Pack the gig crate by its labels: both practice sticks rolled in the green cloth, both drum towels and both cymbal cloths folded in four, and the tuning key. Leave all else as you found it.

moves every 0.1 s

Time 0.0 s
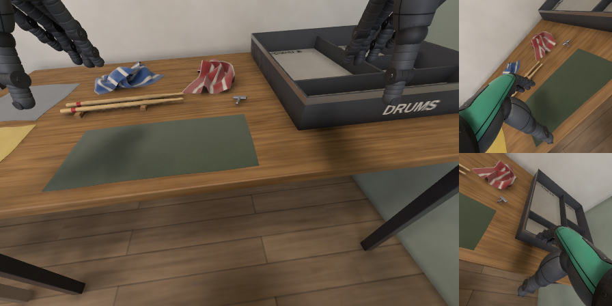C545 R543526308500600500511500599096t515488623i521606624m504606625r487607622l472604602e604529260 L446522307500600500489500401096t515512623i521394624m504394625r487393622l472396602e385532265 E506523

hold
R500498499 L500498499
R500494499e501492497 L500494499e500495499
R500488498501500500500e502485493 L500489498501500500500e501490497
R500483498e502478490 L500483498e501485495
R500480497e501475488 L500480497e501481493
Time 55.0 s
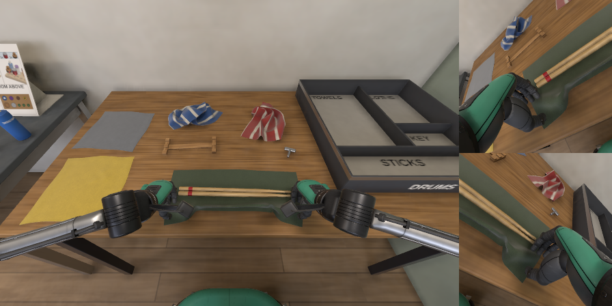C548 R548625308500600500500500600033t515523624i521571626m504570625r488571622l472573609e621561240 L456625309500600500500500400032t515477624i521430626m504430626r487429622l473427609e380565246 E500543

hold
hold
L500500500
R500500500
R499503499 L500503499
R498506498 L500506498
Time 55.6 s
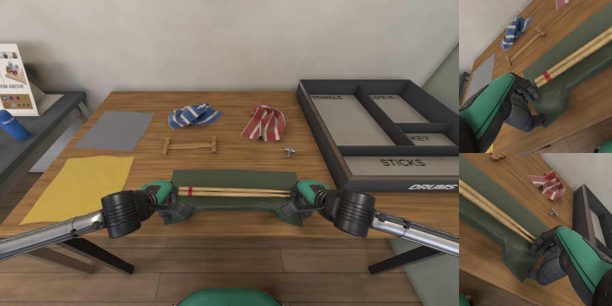C548 R548625308500600500500500600033t515523624i521571626m504570625r488571622l472573609e621561240 L456625309500600500500500400032t515477624i521430626m504430626r487429622l473427609e380565246 E500543

R498508497 L500507498
R498508497 L500507498
R498508497 L500507499
R497508497 L500507499
R498508498 L500507499
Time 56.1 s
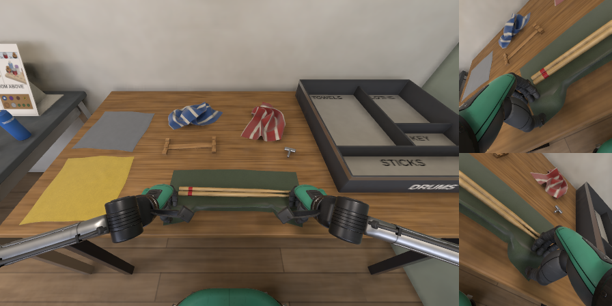C548 R547629307500600500500500600033t515523624i521571626m504570625r488571622l472573609e620563240 L456629308500600500500500400032t515477624i521430626m504430626r487429622l473427609e380566245 E500543

R498507498 L500507498
R499505499
R499502499
hold
Rt500501500 Li500499500
hold
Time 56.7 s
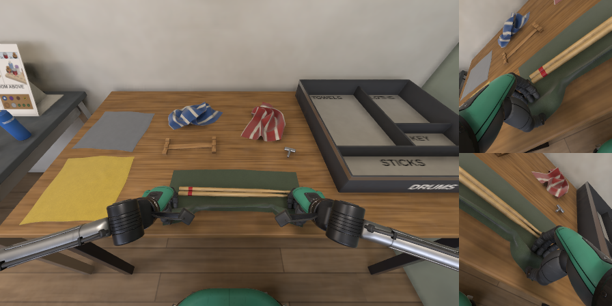C548 R547631306500600500500500600032t515523624i521571625m504570625r488571622l472573609e619565239 L456631308500600500500500400032t515477624i521430626m504430625r487429622l473427609e380567245 E500543

R500502500t500505500i500494500m500495500r500495500l500495500 Lt500495500i500506500m500505500r500505500l500505500
R500502501 L499502501i500505500
R500502503t500505500i500494500m500495500r500495500l500495500 L500502502t500495500i500506500m500505500r500505500l500505500
R500501503t500504500i500494500m500495500r500495500l500495500 L500502503t500495500i500506500m500505500r500506500l500505500
R500501503t500504500i500494500m500495500r500495500l500495500 L500502503i500506500m500505500l500505500
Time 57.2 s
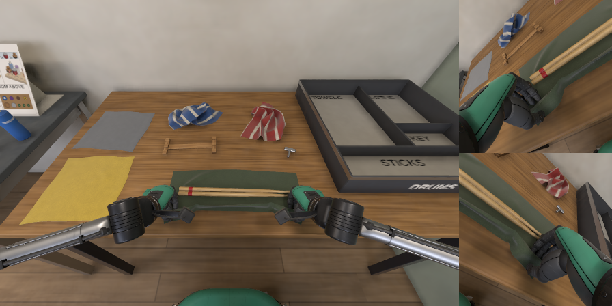C548 R546631307500600500500500600019t515529624i521563626m504563625r488563622l472566609e619565240 L456631309500600500500500400018t515470625i521437626m504437626r487437622l472435609e381567245 E500543

R500502502t500504500i500494500m500495500r500495500l500494500 L500502503t500496500i500506500m500505500r500506500l500505500
R500502503t500504500i500493500m500495500r500495500l500494500 L499502502t500495500i500506500m500506500r500506500l500504500
R500502503t500504500i500493500m500495500r500495500l500494500 L499502502t500495500i500506500m500506500r500506500l500505500
R500502503t500504500i500493499m500495500r500495500l500494500 L499502503t500495500i500507500m500506500r500506500l500505500
R500502502t500504500i500492499m500494500r500495500l500494500 L499502503t500495500i500507499m500506500r500506500l500505500
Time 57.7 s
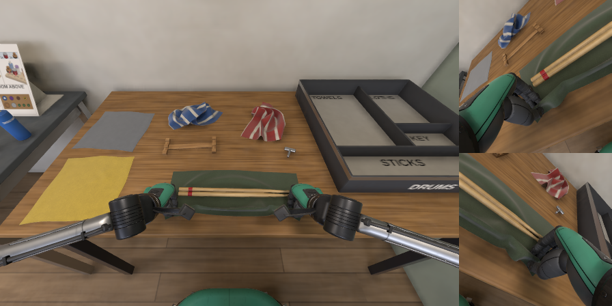C548 R546631309500600500500500600004t515535624i521553626m504555625r487555622l472556609e619566241 L456631310500600500500500400002t515464625i521447626m504446626r487446622l472443609e381568246 E500543

R500501502t500505500i500493499m500494500r500495500l501494500 L499502503t500495500i500508498m500506500r500506500l500505500
R500501503t500505500i500494499m500495500r500494500l501494500 L500502503t500494500m500506500r501506500l500505500
R500501504t500506500m500495500r500494500 L500502503t500493500l500505500e500498503
Rt500507500 Lt500493498i500503499m500502499l500505500
Rt501508498i499496499 Lt501488496i499506498m501504498
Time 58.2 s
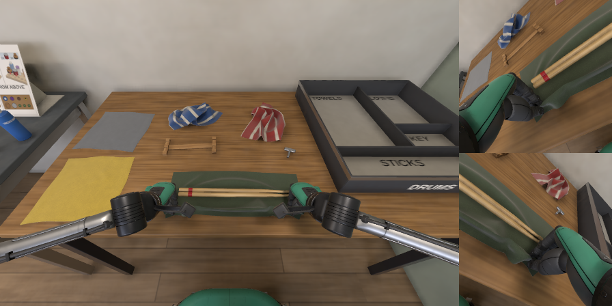C548 R546631310500600500500500600000t514536626i521549625m504548626r487547622l473549610e618566241 L457631311500600500500500400000t515463626i521450626m504451626r488453622l472451609e381567247 E500543

Rt502513496i499494498m501497499 Lt501485495i499508497m501505498
Rt502515495i499493497m501496498
hold
R501501501t502519494i499491497 L499502501t502481493i499510496m500505497
R502500501t503526490i498488495m500494496 L498500502t502474490i498513494m500506496
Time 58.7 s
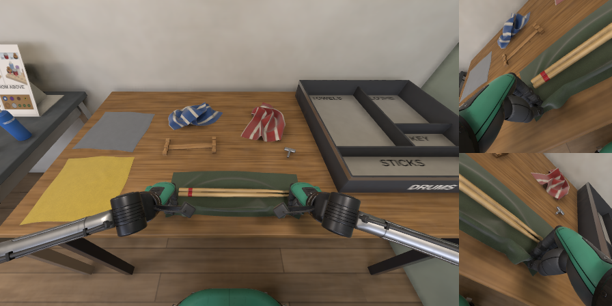C548 R546631310500600500500500600000t514537626i521549625m504547626r487547622l473549609e618566241 L457631311500600500500500400000t515462625i522450626m504453626r488453622l472452609e381567247 E500543

R503498501t503528489i498487494 L498498502t503473489i498514494m501507496
R503496501m501493496 L497496502
R503494501 L497494501
R503493501 L497493501
R503493501 L498493502i494512495
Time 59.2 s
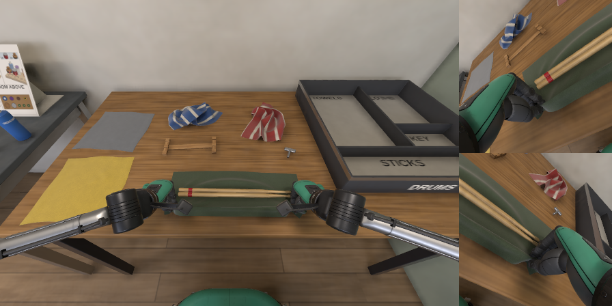C548 R548628311500600500500500600000t514538625i520550625m504548626r487547622l473549609e619564241 L455629312500600500500500400000t515460625i526452625m504452626r488453622l472452609e380566247 E500543

R503493503 L498494504
R503493505498499500500 L497494505498500500500
R503493507497500500500 L496493507497500500500
R504493509496500500500 L496491509496500500500
R505493510495500500500 L496491511495500501500
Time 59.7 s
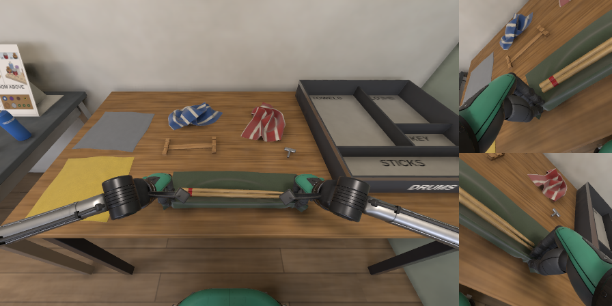C548 R549625313499600495500505600000t514538625i520550625m504548626r487547622l473549609e619563242 L454625315500600496500496400000t515460625i525452625m504452626r488453622l472452609e380564248 E500543

R506493509495500499500 L496493510495500501500
R505495505 L496496506
R504498502498500499500 L496498502498500500500
hold
L496500500500500501500
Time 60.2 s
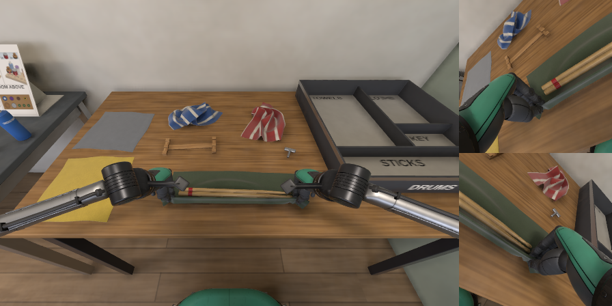C548 R549623315500600491500509600000t514538625i520550625m504548626r487547622l473549609e619563244 L454623317500600491499491400000t515460625i526452625m504452626r488453622l472452609e381564251 E500543

hold
L497501500
hold
hold
hold
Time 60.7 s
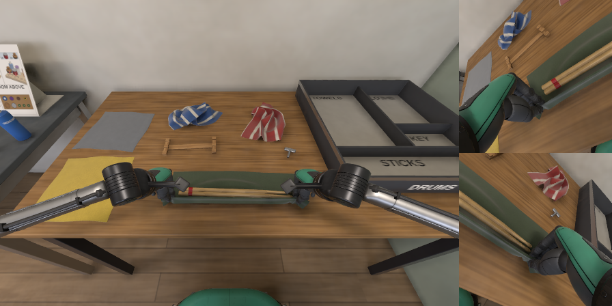C548 R549623315500600491500509600000t514538625i520550625m504548626r487547622l473549609e619563244 L454623317500600492499492400000t515460625i526452625m504452626r488453622l472452609e381564251 E500543

hold
hold
R503500501 L496501501499500501500
R503500504497501500500 L497501504496500501500
R502500508493501500500 L497501508493500501500
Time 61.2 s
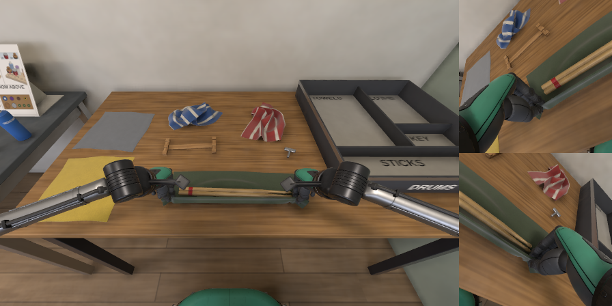C548 R549623316499599489500511599000t514538625i520550625m504548626r487547622l473549609e619564245 L454623317500599488499488401000t515460625i526452625m504452626r488453622l472452609e381565252 E500543

R501501511491500499500 L498501511491500500500
R501501511490500499500 L498500513490499500500
R501501510489500499500 L499500513489499501500
R501500510489500499500 L499500512489500501500
R501501510488500500500 L498501512489500501500
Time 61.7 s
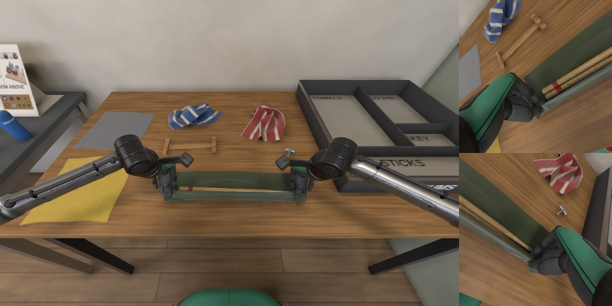C548 R549623320500596471500529596000t514538625i520550625m504548626r487547622l473549609e614568253 L454624322500596471500471404000t515460625i526452625m504452626r488453622l472452609e386568259 E500543

R501501511488500500500 L498501512488500500500
R501502512487500500500 L498501512487500500500
R501502512487500499500 L499502511487500500500
R501503511487500499500e485502522 L499503511487500501500
R502503511486500499500 L498504511486500501500
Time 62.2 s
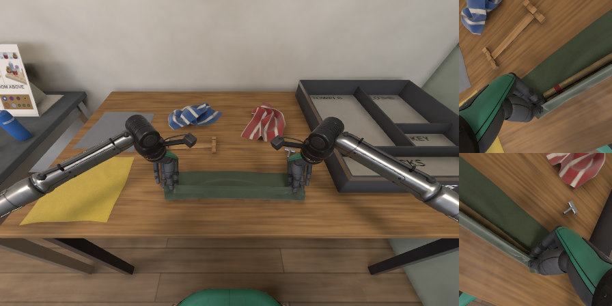C548 R549624325500587451500549587000t514538625i520550625m504548626r487547622l473549609e606571262 L454624327500587451500451413000t515460625i526452625m504452626r488453622l472452609e393570267 E500543

R502504511486500500500 L498505511486500500500
R502505511485500500500 L498506511485500500500
R502506510485500499500 L498506511485500500500
R502506509485500499500 L498505511485500501500
R501504506490500500500 L498503508490500501500
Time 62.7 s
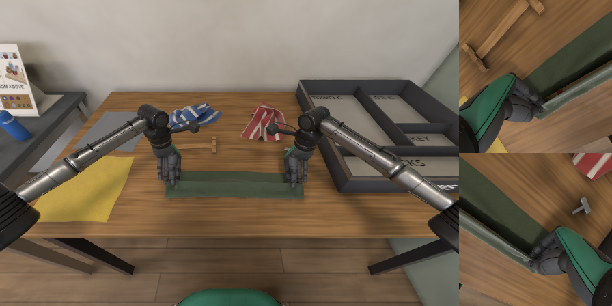C548 R549626329499572430500570572000t514538625i520550625m504548626r487547622l473549609e596572273 L454626332500572430500430428000t516460625i526452625m504451626r488453622l472452609e404571277 E500543

hold
L498500500
hold
hold
hold
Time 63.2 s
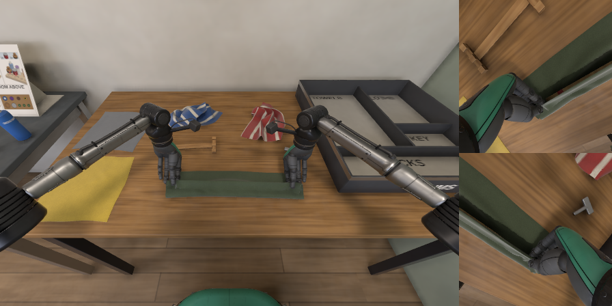C548 R549626329499571429500571571000t514538625i520550625m504548626r487547622l473549609e595572274 L454626332500571429500429429000t516460625i526452625m504451626r488453622l472452609e406571279 E500543

hold
hold
hold
R502500501t504525490 L499499501t502476490l500499500
R502499503t503517493i500492497m500499498r500505500l499504500 L499499503t501484494i495507497m500502497r499495500l499495501
R502499505t502502498i501505500m500510500r499515502l499510500 L499499504t500500498i496495500m499491499r499490500l499490501
